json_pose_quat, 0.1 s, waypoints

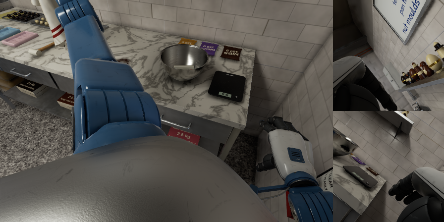R 525 244 59, 33 46 -82, 47 67 57, 136, tips 21 -15 175, 30 149 177, 6 149 178, -18 150 173, -40 147 146. L -103 1322 582, -28 72 -64, 22 -60 -77, 0, tips 21 -55 178, 25 -75 179, 9 -64 89, -14 -61 79, -31 -59 72. Camera 83 80 593, 26 62 -74, 92 -38 0
{"right": {"position": [0.525, 0.244, 0.059], "rotation": [0.093, 0.289, 0.910, 0.282], "gripper": 0.136, "thumb": [0.021, -0.015, 0.175], "index": [0.030, 0.149, 0.177], "middle": [0.006, 0.149, 0.178], "ring": [-0.018, 0.150, 0.173], "little": [-0.040, 0.147, 0.146]}, "left": {"position": [-0.103, 1.322, 0.582], "rotation": [0.417, -0.891, -0.161, 0.081], "gripper": 0.000, "thumb": [0.021, -0.055, 0.178], "index": [0.025, -0.075, 0.179], "middle": [0.009, -0.064, 0.089], "ring": [-0.014, -0.061, 0.079], "little": [-0.031, -0.059, 0.072]}}

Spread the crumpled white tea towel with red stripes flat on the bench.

{"right": {"position": [0.525, 0.245, 0.058], "rotation": [0.091, 0.295, 0.909, 0.281], "index": [0.030, 0.148, 0.177]}, "left": {"position": [-0.102, 1.323, 0.581], "rotation": [0.415, -0.893, -0.157, 0.077], "thumb": [0.023, -0.074, 0.171], "index": [0.027, -0.055, 0.172], "middle": [0.009, -0.064, 0.090], "ring": [-0.015, -0.060, 0.079]}}
